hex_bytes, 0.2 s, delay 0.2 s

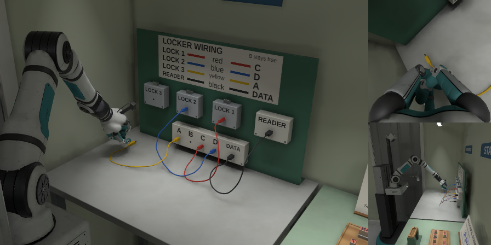R -210 719 1474, 44 74 51, -48 67 -57, 33, tips 0 20 120, -21 6 83, 15 22 146, -16 22 147, 11 14 100. Base. Camera 788, 1 41 91, 100 -1 0

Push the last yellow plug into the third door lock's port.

7F07BB8E17F77D67BFC3B800800800800800800800800800800800800800800800800800800
